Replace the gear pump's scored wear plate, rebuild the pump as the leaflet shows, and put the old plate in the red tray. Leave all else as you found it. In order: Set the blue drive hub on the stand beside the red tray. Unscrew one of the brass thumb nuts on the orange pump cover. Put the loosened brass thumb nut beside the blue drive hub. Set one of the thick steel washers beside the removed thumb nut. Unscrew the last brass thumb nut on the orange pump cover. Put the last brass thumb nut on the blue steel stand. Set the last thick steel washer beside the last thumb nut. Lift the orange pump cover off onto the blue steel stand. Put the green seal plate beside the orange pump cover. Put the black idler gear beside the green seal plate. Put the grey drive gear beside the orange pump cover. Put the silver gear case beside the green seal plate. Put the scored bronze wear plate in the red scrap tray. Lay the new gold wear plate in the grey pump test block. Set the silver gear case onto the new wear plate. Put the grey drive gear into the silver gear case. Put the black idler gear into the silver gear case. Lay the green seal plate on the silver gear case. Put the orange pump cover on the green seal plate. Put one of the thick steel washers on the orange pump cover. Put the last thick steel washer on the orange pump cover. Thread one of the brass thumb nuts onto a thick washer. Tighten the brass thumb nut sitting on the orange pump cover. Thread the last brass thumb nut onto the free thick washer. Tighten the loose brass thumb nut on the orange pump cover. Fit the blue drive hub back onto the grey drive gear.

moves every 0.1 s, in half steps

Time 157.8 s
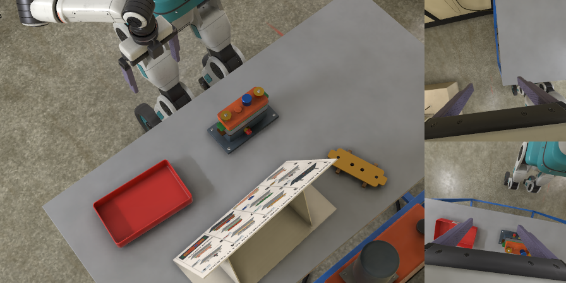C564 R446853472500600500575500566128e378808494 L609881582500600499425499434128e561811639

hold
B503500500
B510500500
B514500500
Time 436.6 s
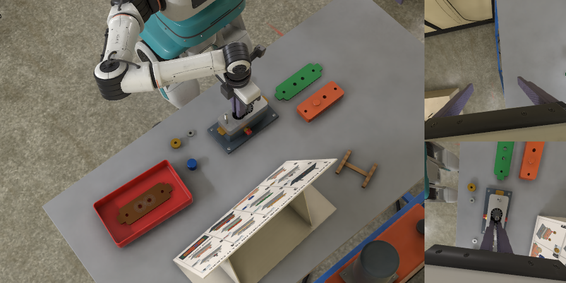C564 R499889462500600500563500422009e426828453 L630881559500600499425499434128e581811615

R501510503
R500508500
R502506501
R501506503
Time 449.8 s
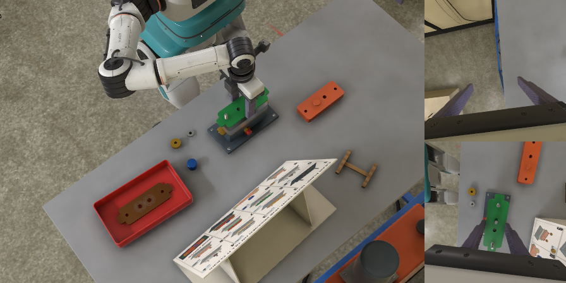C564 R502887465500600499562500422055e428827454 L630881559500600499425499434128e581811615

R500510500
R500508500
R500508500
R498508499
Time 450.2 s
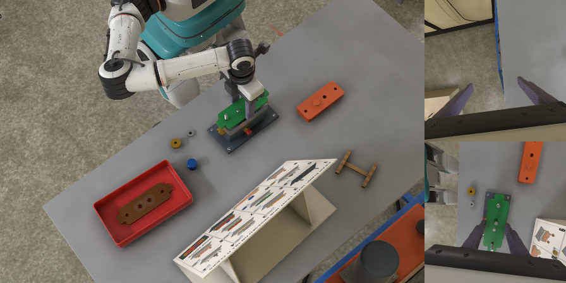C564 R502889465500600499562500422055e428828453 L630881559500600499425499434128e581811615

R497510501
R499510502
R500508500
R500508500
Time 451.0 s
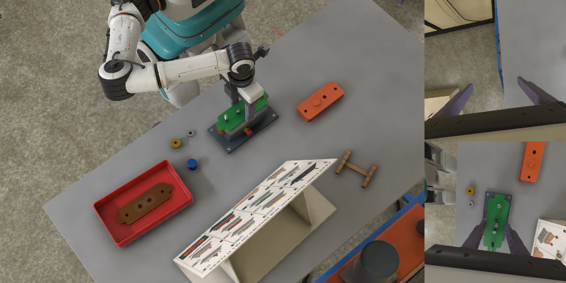C564 R502892465500600499562500422055e428829453 L630881559500600499425499434128e581811615

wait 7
R500500500500500500519
hold
hold
hold
hold
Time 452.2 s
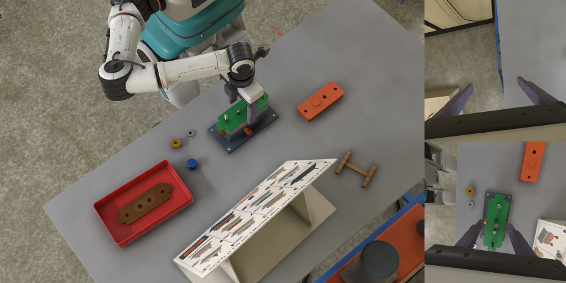C564 R502892465500600500562500422074e428829453 L630881559500600499425499434128e581811615

hold
hold
hold
R501480498
R499460497
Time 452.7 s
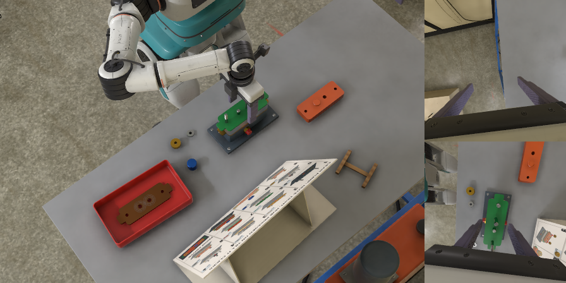C564 R502889464500600499562499422074e428828453 L630881559500600499425499434128e581811615

R499440502
R504430505
R532440514
R559462523
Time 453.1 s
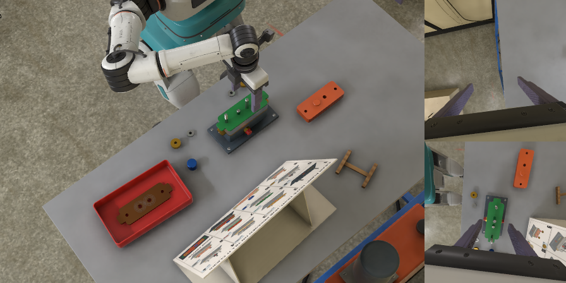C564 R506876466500600500562500422074e432823455 L630881559500600499425499434128e581811615

R577486529e577478522
R584502532
R589508532
R590514534
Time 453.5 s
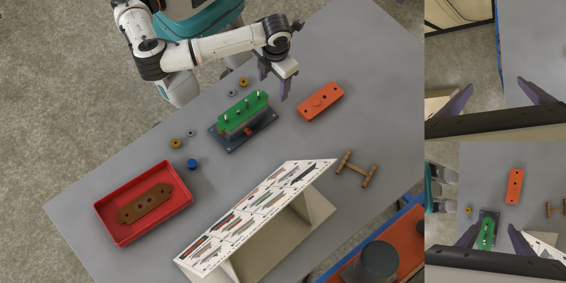C564 R525876474499600500562500422074e450820461 L630881559500600499425499434128e581811615

R591524529
R588534523
R583544516
R579550511
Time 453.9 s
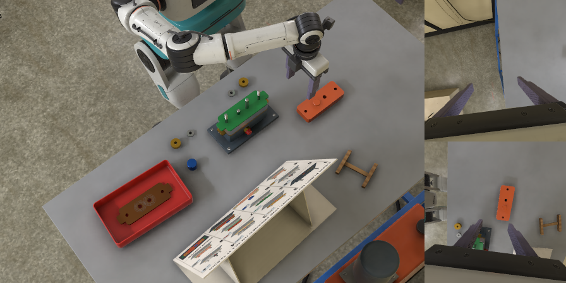C564 R544884479499600500562501422074e469824469 L630881559500600499425499434128e581811615

R573552510
R565556510
R550560507
R532564502
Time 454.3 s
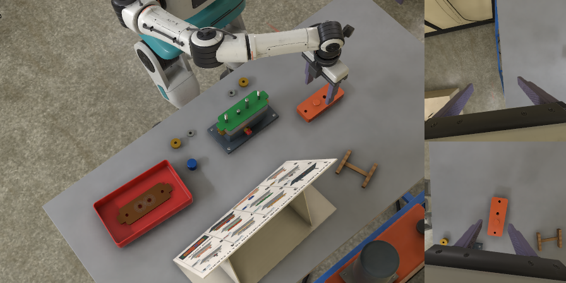C564 R557897481499600500562500422074e482832477 L630881559500600499425499434128e581811615

R516560501
R506550502
R503536499
R501524498
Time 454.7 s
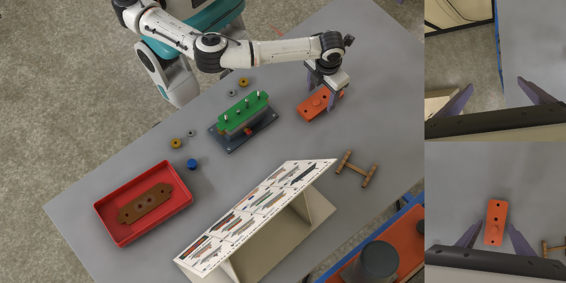C564 R559907481500600500562500422074e484838477 L630881559500600499425499434128e581811615

R498514499500498500500
hold
hold
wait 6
R500504500
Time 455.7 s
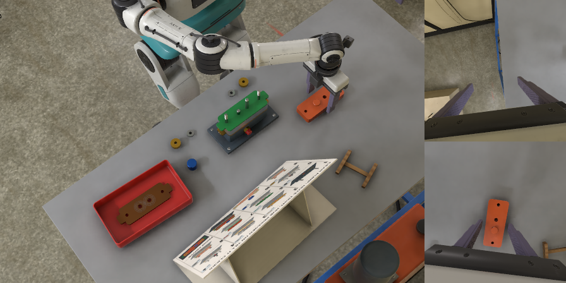C564 R558908481500600500563500422074e484839476 L630881559500600499425499434128e581811615

R500508500
R500512500
R502512501
R500512500
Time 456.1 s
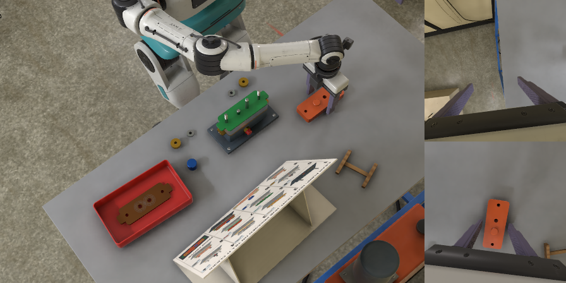C564 R559910481500600500563500422074e484840476 L630881559500600499425499434128e581811615

R500512500
hold
hold
R500500500500502500460
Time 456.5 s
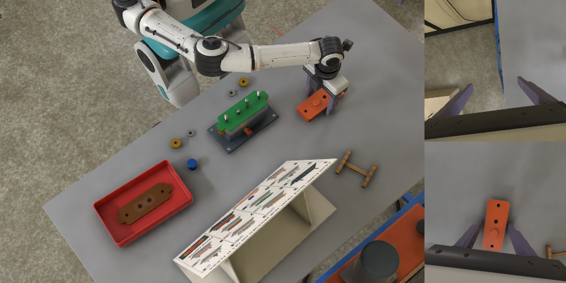C564 R559912481500600500563500422074e484841476 L630881559500600499425499434128e581811615

R500500500500502500460
R500500500500500500460
hold
R500500500500500500460
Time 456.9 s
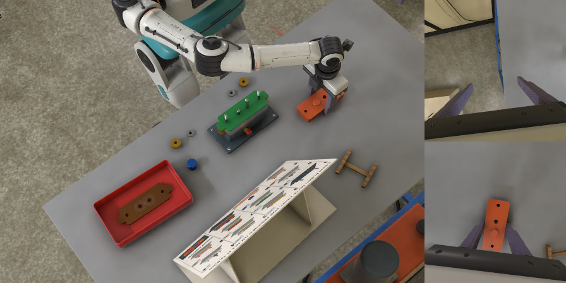C564 R559912481500600500562500422056e484841476 L630881559500600499425499434128e581811615

R500500500500500500490
R500500500500500500490
R500500500500500500490
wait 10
R500482500
R500462500
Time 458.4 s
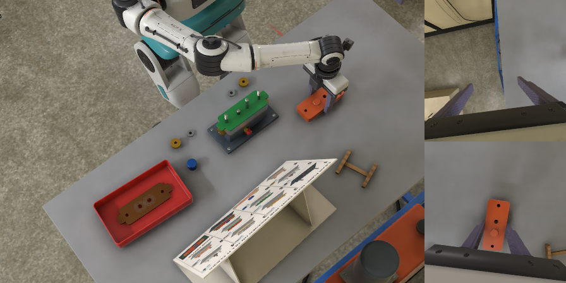C564 R558909481500600500562500422056e484840476 L630881559499600499425499434128e581811615

R502438501
R500420500
R499412497
R495414497
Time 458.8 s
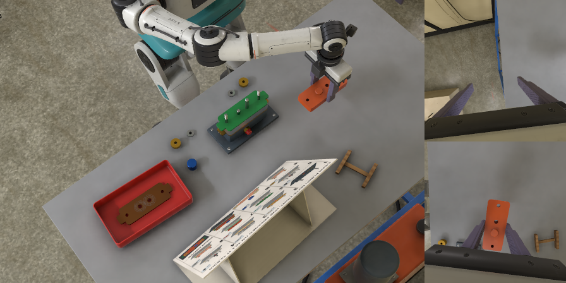C564 R558893481500600500562500422056e484833479 L630881559500600499425499434128e581811615

R478420493e480454501
R459426490
R441440485
R432452484
